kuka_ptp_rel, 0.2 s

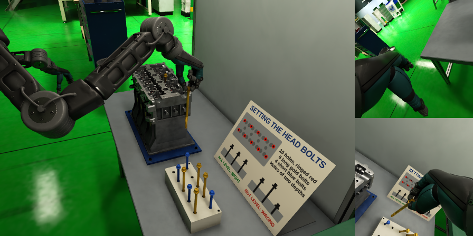R joints -28 50 61 101 42 -83 20, 315 -756 404, 0 -1 -100, 64 -77 1, 4, tips 15 37 124, 24 54 126, 6 57 126, -10 43 55. L joints 40 12 -64 79 8 -70 62, 576 -4 163, 0 0 -100, -100 0 0, 96, tips 15 12 123, 21 -106 124, 4 -106 125, -13 -107 122. Torso joints 451. Camera -445 -968 782, 80 26 -54, 31 -95 0

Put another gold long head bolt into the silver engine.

R: PTP_REL {A1 0.53, A2 4.28, A3 -0.27, A4 0.87, A5 1.52, A6 -3.31, A7 3.43}
R: GRIP(0.0)
